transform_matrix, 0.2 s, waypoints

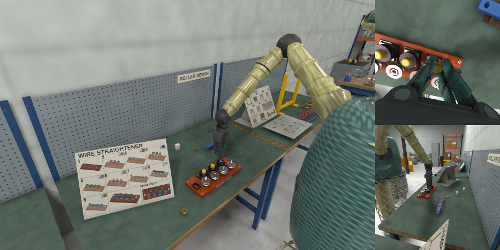R 574 -369 111, 0 -1 -100, -35 -94 1, 18. Base. Camera 290 603 808, 41 -79 -46, -88 -47 2
matrix: 0.937 -0.350 0.000 0.574 -0.350 -0.937 -0.010 -0.369 0.004 0.009 -1.000 0.111; gripper: 0.018
base: 0.000 0.000 0.000

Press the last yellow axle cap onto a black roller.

matrix: 0.937 -0.350 -0.006 0.557 -0.350 -0.937 -0.005 -0.353 -0.004 0.007 -1.000 0.101; gripper: 0.008
